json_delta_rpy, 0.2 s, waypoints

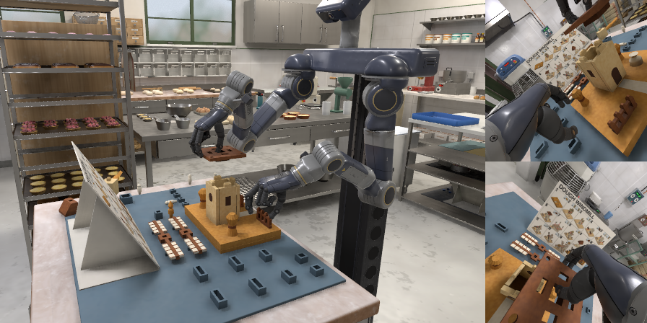R 524 -51 1148, 1 0 -100, 100 1 1, 42, tips 16 20 124, 23 77 125, 6 77 125, -10 43 56, -22 42 51. L 459 169 1022, 28 -13 -95, -86 40 -31, 48, tips 14 -15 124, 24 -78 125, 6 -78 125, -10 -40 66, -21 -39 60. Base. Camera 954 982 1448, -45 -85 -28, -88 47 1

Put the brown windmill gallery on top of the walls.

{"right": {"position": {"x": 9.7, "y": 36.4, "z": -16.9}, "rotation": {"roll": -0.1, "pitch": 0.1, "yaw": -0.4}, "grip": 0.29, "thumb": {"thumb_x": 1.6, "thumb_y": 23.0, "thumb_z": -5.9}, "index": {"index_x": -1.0, "index_y": -11.5, "index_z": -2.0}, "middle": {"middle_x": -0.3, "middle_y": -10.8, "middle_z": -2.9}, "ring": {"ring_x": -0.9, "ring_y": -0.3, "ring_z": 0.1}, "little": {"little_x": 0.7, "little_y": -0.8, "little_z": 0.7}}, "left": {"position": {"x": -0.1, "y": 0.4, "z": 0.0}, "grip": 0.49, "thumb": {"thumb_x": 0.1, "thumb_y": -0.1, "thumb_z": 0.0}, "index": {"index_x": 0.0, "index_y": -0.4, "index_z": -0.1}, "middle": {"middle_x": 0.0, "middle_y": -0.1, "middle_z": 0.0}, "ring": {"ring_x": -0.1, "ring_y": 0.1, "ring_z": 0.0}, "little": {"little_x": -0.2, "little_y": -0.5, "little_z": -0.4}}, "base": {"forward": -0.1, "left": 0.0, "turn_left": 0.0}}
